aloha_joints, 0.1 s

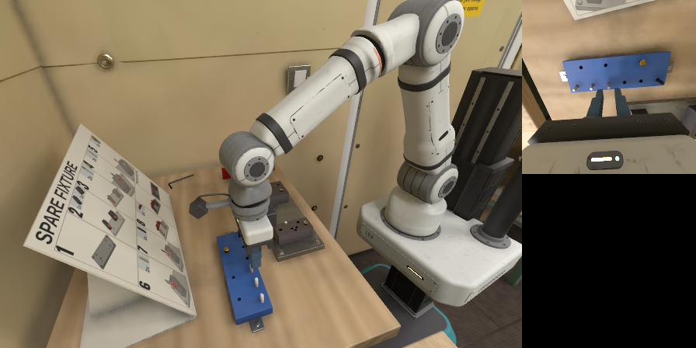R joints 0 23 97 0 60 9, 587 0 64, -1 0 -100, -16 -99 0, 20. Torso joints 399. Camera 722 318 473, -38 -76 -53, -89 46 -2
[0.001, 0.403, 1.700, 0.002, 1.050, 0.157, 0.18, 0.399]

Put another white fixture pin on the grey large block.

[-0.002, 0.416, 1.722, -0.003, 1.007, 0.171, 0.18, 0.399]
